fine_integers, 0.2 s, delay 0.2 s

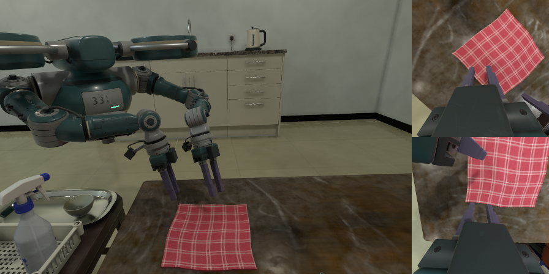R 386 57 81, 16 15 -97, 66 -75 -1, 28. L 462 156 74, 41 -8 -91, 10 -99 13, 28. Camera 892 -282 468, -68 65 -34, 70 72 -4
38586,5745,8074,-28441,-10751,-3192,2847,46224,15650,7379,29589,1953,6329,2765

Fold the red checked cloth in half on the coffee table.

37693,9254,5103,-27942,-11569,-3524,2847,50143,20942,5149,30837,6900,6379,2765
